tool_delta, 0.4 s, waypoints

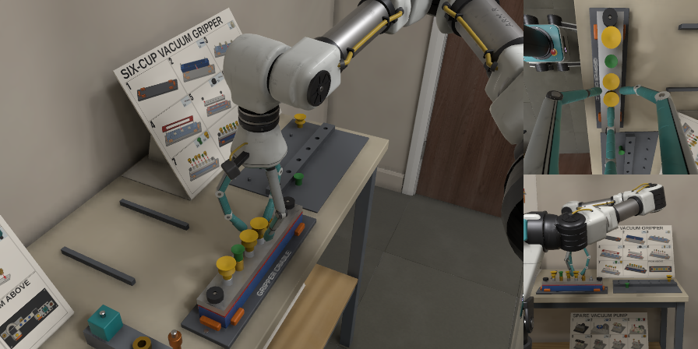R -15 571 640, -2 100 1, -52 -2 86, 40, tips 0 -26 199, 23 13 199, -23 14 199. Base. Camera 659, -1 59 81, 100 2 0

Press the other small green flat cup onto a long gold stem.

R460531476501500487501t500500500i500500500m500499500 B500500500
